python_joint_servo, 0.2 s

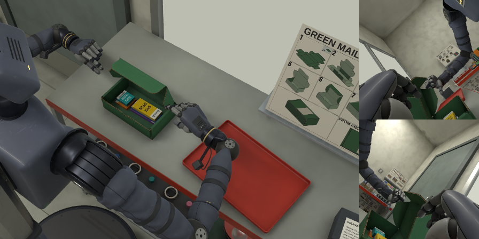R joints 12 45 -21 91 -38 68 82, 453 -165 138, 14 83 -54, 2 54 84, 31, tips 15 15 125, 15 79 125, 6 43 74, -10 40 66, -21 40 60. L joints 25 41 -30 76 143 -85 -103, 464 164 132, -3 -85 -52, 14 51 -85, 28, tips 15 -17 125, 15 -77 126, 6 -44 74, -10 -40 66, -21 -39 60. Torso joints 736. Base. Camera -230 -676 1370, 46 32 -83, 58 -81 1
right.servo_j([0.204, 0.787, -0.371, 1.585, -0.662, 1.182, 1.429])
right.gripper.move(0.031)
right.move_thumb(0.015, 0.015, 0.125)
right.move_index(0.015, 0.079, 0.125)
right.move_middle(0.006, 0.043, 0.074)
right.move_ring(-0.010, 0.040, 0.066)
right.move_little(-0.021, 0.040, 0.060)
left.servo_j([0.443, 0.711, -0.529, 1.321, 2.491, -1.477, -1.789])
left.gripper.move(0.028)
left.move_thumb(0.015, -0.017, 0.125)
left.move_index(0.015, -0.077, 0.126)
left.move_middle(0.006, -0.044, 0.074)
left.move_ring(-0.010, -0.040, 0.066)
left.move_little(-0.021, -0.039, 0.060)
torso.move(0.736)
base.move(0.000, 0.000, 0.000)

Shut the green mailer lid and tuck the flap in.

right.servo_j([0.193, 0.820, -0.378, 1.631, -0.658, 1.073, 1.546])
right.move_index(0.015, 0.078, 0.125)
left.servo_j([0.409, 0.767, -0.535, 1.396, 2.527, -1.335, -1.684])
left.move_little(-0.021, -0.039, 0.059)
